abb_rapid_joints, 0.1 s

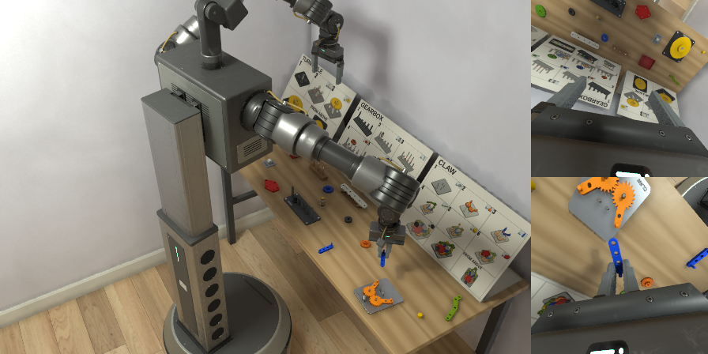R joints 55 80 -98 107 -50 -17 74, 299 -531 95, 0 0 -100, -60 80 0, 13. L joints 132 -10 -133 83 -43 46 -173, 537 -13 460, 0 0 -100, 0 100 0, 110. Torso joints 863. Base. Camera -776 -1215 1449, 49 59 -64, 75 -66 -2
T_ROB_R: MoveAbsJ [55.3,80.0,-98.4,106.6,-49.8,-16.6,74.1], vmax, fine, tool0;
T_ROB_R: g_MoveTo 13.0;
T_ROB_L: MoveAbsJ [131.7,-10.4,-132.6,82.9,-42.6,46.3,-172.5], vmax, fine, tool0;
T_ROB_L: g_MoveTo 110.0;
Set_torso [863.1];
Set_base [0.0,0.0,0.0];

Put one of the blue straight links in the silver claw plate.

T_ROB_R: MoveAbsJ [50.4,82.1,-98.8,101.2,-43.1,-13.1,86.6], vmax, fine, tool0;
T_ROB_R: g_MoveTo 0.0;
T_ROB_L: MoveAbsJ [131.7,-10.4,-132.7,82.8,-42.6,46.4,-172.6], vmax, fine, tool0;
